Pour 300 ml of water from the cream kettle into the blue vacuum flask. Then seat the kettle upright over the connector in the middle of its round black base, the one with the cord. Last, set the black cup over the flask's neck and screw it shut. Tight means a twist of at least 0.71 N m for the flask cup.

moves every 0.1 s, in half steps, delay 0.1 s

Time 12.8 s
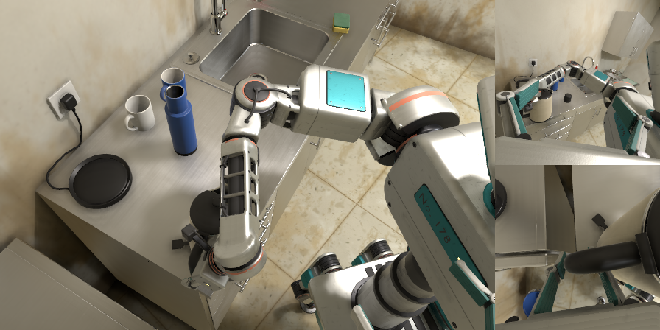C557 R477723317458590514537503593046e510658392 L560625283464514592593495537144e588689180

hold
R500500500500500500460
R500500500500500500460
R500500500500500500460
R500500500500500500461
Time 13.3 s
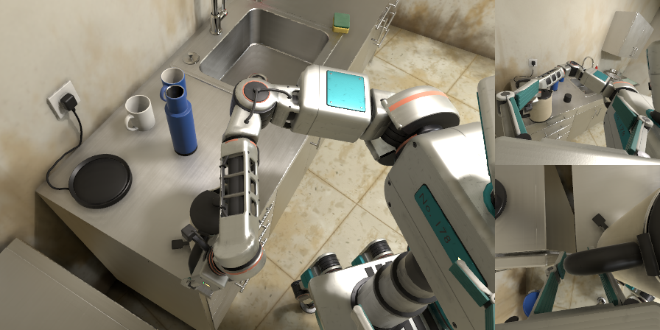C557 R476723317458590514537504593039e510658392 L560625283464514592593495537144e588689180

hold
hold
hold
hold
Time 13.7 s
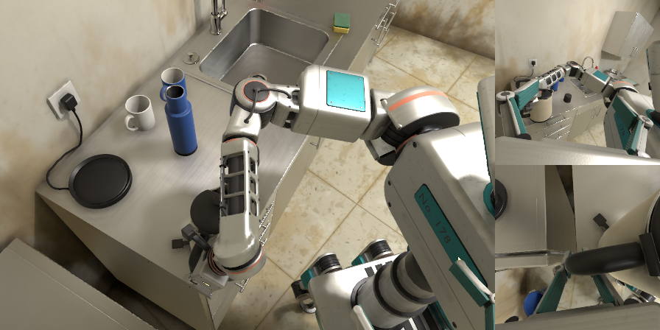C557 R476723317458590513537504593023e510658392 L560625283464514592593495537144e588689180

R502496502498500500500
R503490505496500501500
R504476509492500502500
R505462513489500505500
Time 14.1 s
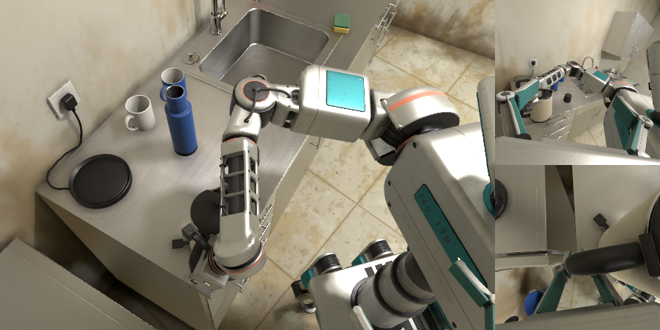C557 R477723317458590512537505593023e510658393 L559625283464514592593495537144e588689180

R506446515483500508500
R508440519483500508500
R509434521483500506500
R514428524487500505500
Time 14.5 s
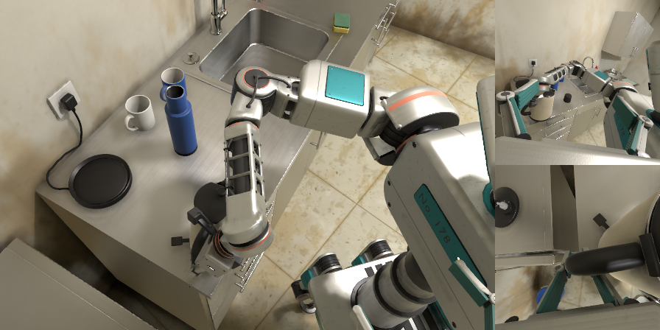C557 R477717320453588501537518591023e511658403 L559625283464514592593495537144e588689180

R514426526489500505500
R516428525489500505500
R514436526489500505500
R513440528487500505500
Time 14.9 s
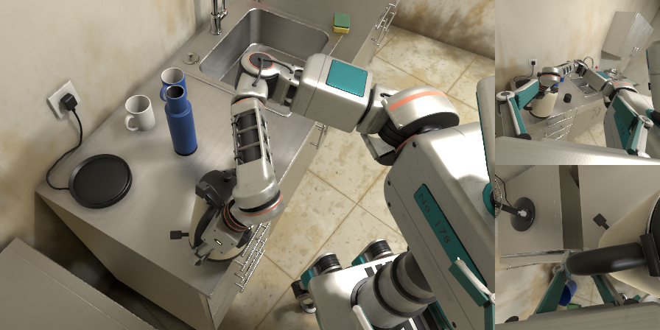C557 R479705324449585490535532588023e513657414 L559625283464514592593495537144e588689180

R513444528489500505500
R512450524491500504500
R511462520497500503500
R507472513500500500500
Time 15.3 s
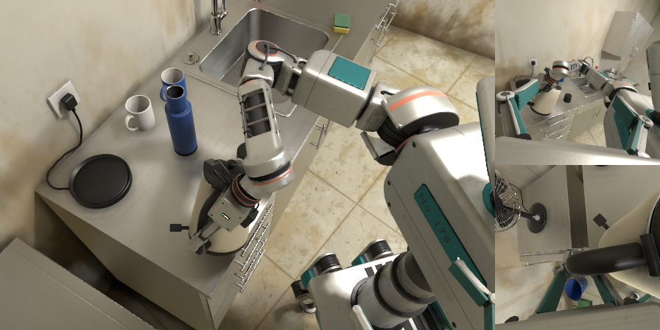C557 R481697328445581480534544583023e516657425 L559625283464514592593495537144e588689180

R506482507504500499500
hold
hold
R504494501509500496500
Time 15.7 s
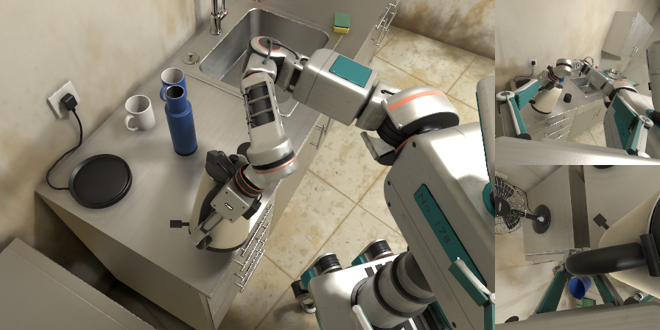C557 R482694330444579477533547582023e518657428 L559625283464514592593495537144e588689180

hold
R502494502511500495500
hold
hold
